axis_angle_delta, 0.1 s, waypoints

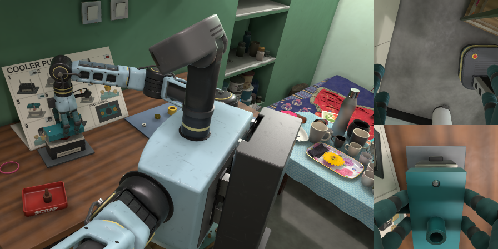R 582 -165 108, 0 -1 -100, -89 46 0, 52, tips 19 -33 130, 19 35 131, -19 35 131, -19 -34 131. L 337 472 221, 0 0 -100, 0 -100 0, 112, tips 19 66 131, 19 -66 131, -19 -66 131, -19 66 131. Base. Camera -160 576 811, 32 -78 -55, -89 -44 11

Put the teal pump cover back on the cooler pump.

right position: 0.0 0.0 -0.4; rotation: 0.54 -0.10 -0.84 0.5; gripper: 3.7; thumb: 0.0 1.2 -0.2; index: 0.0 -2.1 -0.5; middle: 0.0 -2.0 -0.5; ring: 0.0 1.9 -0.5
left position: 0.0 0.0 0.0; rotation: 0.64 -0.76 -0.01 0.1
base: 0.0 0.0 0.0
